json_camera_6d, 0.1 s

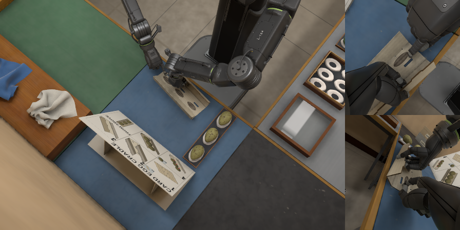R -67 -218 1558, 1 33 94, 49 82 -30, 0, tips 28 66 79, 24 93 101, 5 34 54, -8 32 49, -18 31 46. L 43 -171 1521, 54 -20 82, 55 -65 -52, 0, tips 11 -31 103, 17 -41 104, 2 -42 103, -11 -41 101, -24 -43 92. Base. Camera 1419, 1 -31 -95
{"right": {"position": [-0.067, -0.218, 1.558], "rotation": [0.872, -0.465, 0.154, 0.490, 0.820, -0.296], "gripper": 0.000, "thumb": [0.028, 0.066, 0.079], "index": [0.024, 0.093, 0.101], "middle": [0.005, 0.034, 0.054], "ring": [-0.008, 0.032, 0.049], "little": [-0.018, 0.031, 0.046]}, "left": {"position": [0.043, -0.171, 1.521], "rotation": [-0.636, -0.733, 0.243, 0.550, -0.651, -0.524], "gripper": 0.000, "thumb": [0.011, -0.031, 0.103], "index": [0.017, -0.041, 0.104], "middle": [0.002, -0.042, 0.103], "ring": [-0.011, -0.041, 0.101], "little": [-0.024, -0.043, 0.092]}, "base": [0.000, 0.000, 0.000]}

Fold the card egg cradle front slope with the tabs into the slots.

{"right": {"position": [-0.069, -0.218, 1.564], "rotation": [0.871, -0.466, 0.156, 0.491, 0.827, -0.273], "gripper": 0.000, "thumb": [0.028, 0.066, 0.079], "index": [0.022, 0.079, 0.105], "middle": [0.005, 0.033, 0.054], "ring": [-0.008, 0.032, 0.049], "little": [-0.018, 0.032, 0.045]}, "left": {"position": [0.042, -0.171, 1.521], "rotation": [-0.640, -0.731, 0.236, 0.573, -0.659, -0.487], "gripper": 0.000, "thumb": [0.011, -0.035, 0.102], "index": [0.017, -0.040, 0.103], "middle": [0.002, -0.042, 0.103], "ring": [-0.011, -0.041, 0.100], "little": [-0.023, -0.044, 0.092]}, "base": [0.000, 0.000, 0.000]}
